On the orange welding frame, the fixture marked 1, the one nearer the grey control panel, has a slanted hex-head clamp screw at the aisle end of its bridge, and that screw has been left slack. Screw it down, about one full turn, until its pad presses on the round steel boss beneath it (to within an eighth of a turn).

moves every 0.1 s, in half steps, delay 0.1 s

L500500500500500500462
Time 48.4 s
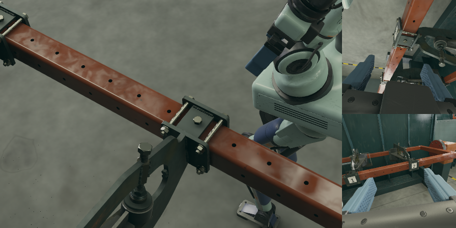C551 R536684594419507442441489580094e650682594 L532691434458590511454489412094e597674480

L486504491496498499500
L463508474493494496500
L432516455487488493500
L407522437481484492500
L391528426477480491500
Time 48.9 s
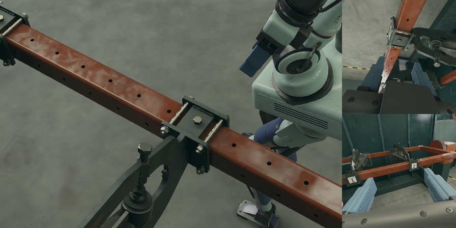C551 R536684594419507442441489580094e650682594 L526692430460591505457486411056e593672479

L386530421473478490500
L384534418473478492500e400480481
L384536418473478492500e398486480
L386542419473478492500
L390548419473478494500
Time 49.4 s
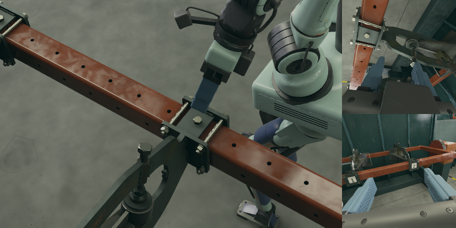C551 R536684594419507442441489580094e650682594 L502699413467593484470473409056e573667475

L407552429475480495500
L430554444478484495500
L459542463484490497500
L479526481
L493508492
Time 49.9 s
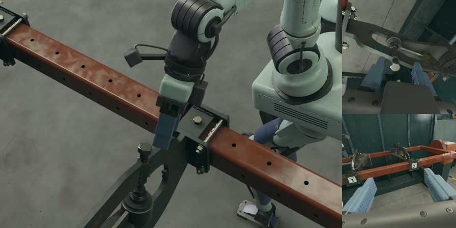C551 R536684594419507442441489580094e650682594 L486709401474591467478461411056e555667473

hold
L500500500
hold
L496504499502496500486
L482514500507484504500
L467526501513472505500
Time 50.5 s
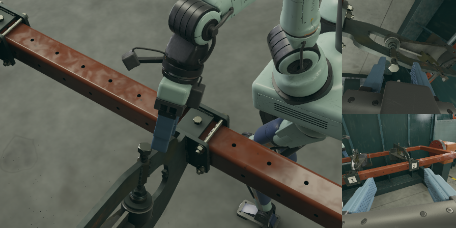C551 R536684594419507442441489580094e650682594 L486710400474590466480460411042e554667473

L461536502517462506500
L463536500517458506500
L472534498518458504500
L476530497517458506500
L484528499519458506500
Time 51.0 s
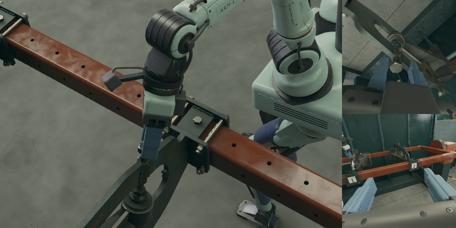C551 R536684594419507442441489580094e650682594 L479716400479593470506471405042e544669472

L488522499517462506500
L494514499511474504500
L498506500506486501500
hold
hold
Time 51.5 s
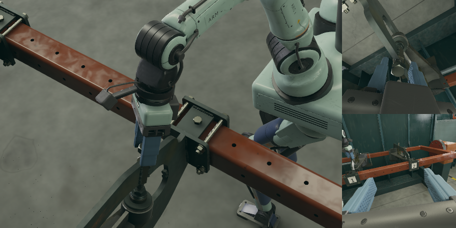C551 R536684594419507442441489580094e650682594 L477720400482595475527480406042e537671470

hold
L500500500500500500460
L500500500500500500460
L500500500500500500462
hold
L500500498498510498500
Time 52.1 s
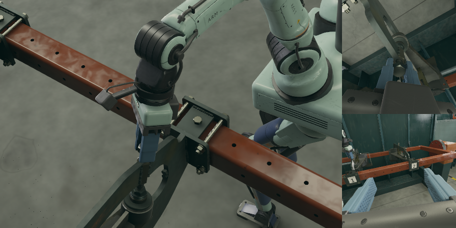C551 R536684594419507442441489580094e650682594 L477720400483595475527480406024e537671470

L500500498490550488500
L500500498483592476500
L500500498476622468500
L500500500475634466500
L500500500475638464500
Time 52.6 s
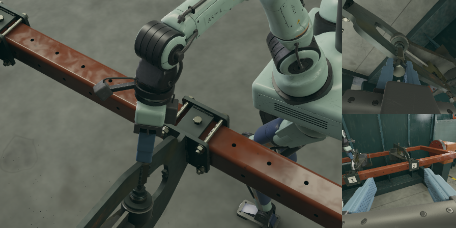C551 R536684594419507442441489580094e650682594 L477720400483595475477471407024e537671470

L500500500473640464500
L500500500473640464500
L500500500473640464500
L500500500473640464500
L500500500475640464500
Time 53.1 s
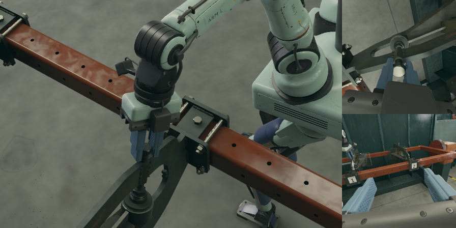C551 R536684594419507442441489580094e650682594 L477720400483595475406477477024e537671470

L500500500475640464500
L500500500475640464500
L500500500473640464500
L500500500473640464500
L500500500473640464500
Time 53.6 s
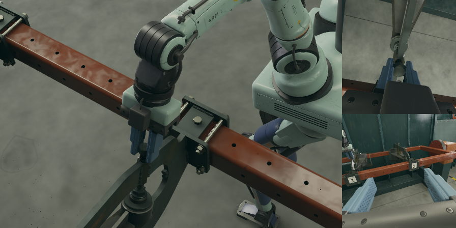C551 R536684594419507442441489580094e650682594 L477720400482595475422502562024e538671470

L500500500473640464500
L500500500473640464500
L500500498473640464500
L500500498473640464500
L500500498475630466500
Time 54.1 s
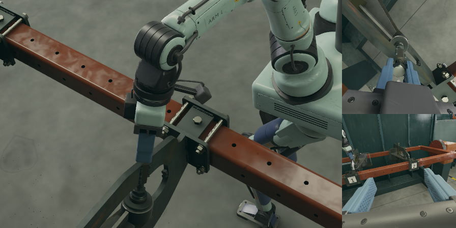C551 R536684594419507442441489580094e650682594 L477720400482595475523528593024e538671469

L500500498483592476500
L500500498490550488500
hold
hold
hold
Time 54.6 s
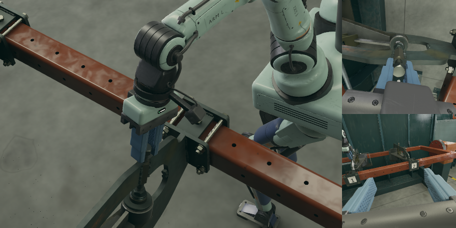C551 R536684594419507442441489580094e650682594 L477720400483595475569530566024e539671469

L500500498500500500514
hold
hold
hold
hold
L500500500505472507500
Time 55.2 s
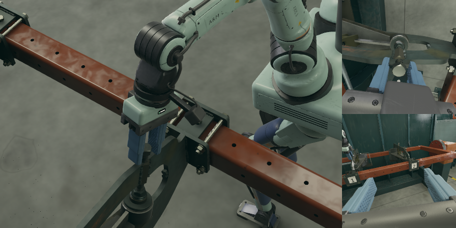C551 R536684594419507442441489580094e650682594 L477720400483595475569530566038e538671469

L500500500512428519500
L500500500520390529500
L500500502525370534500
L500500500527364536500
L500500500527362536500
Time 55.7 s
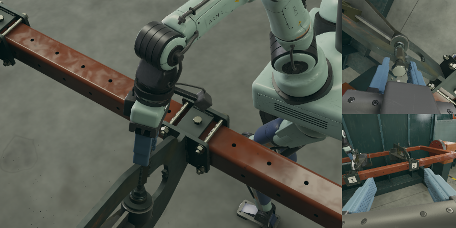C551 R536684594419507442441489580094e650682594 L477720400482595475504526597038e538671469

L500500500525360536500
L500500500525360536500
L500500500525360536500
L500500500527362536500
L500500500522390529500
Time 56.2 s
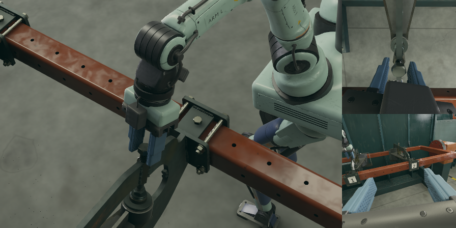C551 R536684594419507442441489580094e650682594 L477720400482595475416499555038e538671470

L500500502515432517500
hold
hold
hold
hold
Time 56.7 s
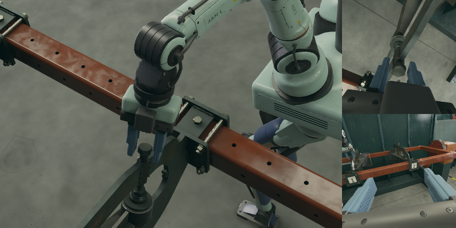C551 R536684594419507442441489580094e650682594 L477720400483595476404490528038e537671470

L500500500498500500462
hold
hold
hold
L500500500498510498500
L500500500490548488500
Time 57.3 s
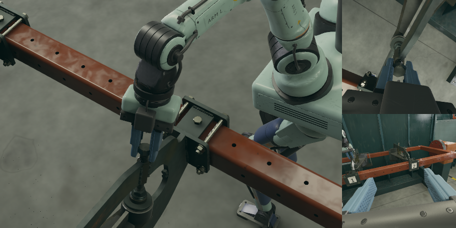C551 R536684594419507442441489580094e650682594 L477720400483595475404490528024e537671470

L500500500482592478500
L500500500478622469500
L500500500475636466500
L500500500475638464500
L500500500475634466500
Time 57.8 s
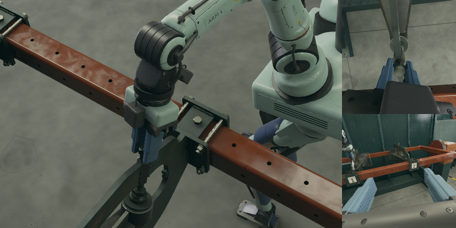C551 R536684594419507442441489580094e650682594 L477720400482595475453514587024e538671469

L500500500480608471500
L500500500486580481500
L500500498489558485500
L500500498490550488500
L500500498490546488500
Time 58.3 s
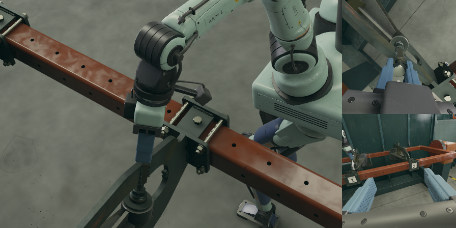C551 R536684594419507442441489580094e650682594 L477720400482595475514527595024e538671469

L500500498490548488500
L500500498489560485500
L500500498486572481500
L500500498484580480500
L500500498484582478500
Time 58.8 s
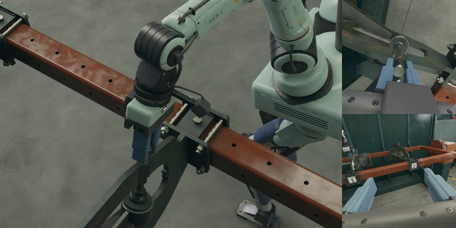C551 R536684594419507442441489580094e650682594 L477720400482595475551530581024e538671469

L500500498484582478500
L500500498484584478500
L500500498484584478500
L500500498484586478500
L500500500502494502500
